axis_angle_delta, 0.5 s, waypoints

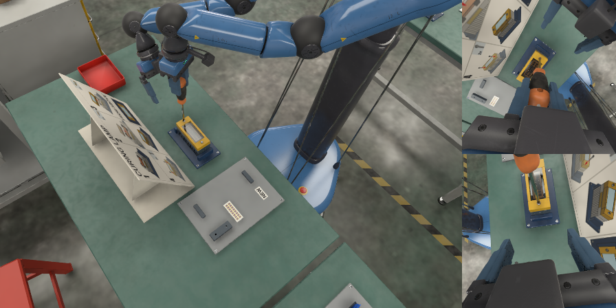R 512 -294 953, 0 57 -82, 100 0 0, 92. L 519 -201 1075, 1 0 -100, -92 -39 -1, 31. Base. Camera 844 347 1824, -35 -34 -88, -76 65 5

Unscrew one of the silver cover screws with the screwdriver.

right position: 0.1 0.0 0.0; rotation: 0.45 0.89 0.00 0.1
left position: -0.1 0.1 -0.4; rotation: -0.01 0.00 1.00 30.7; gripper: 0.0
base: 0.0 0.0 0.0
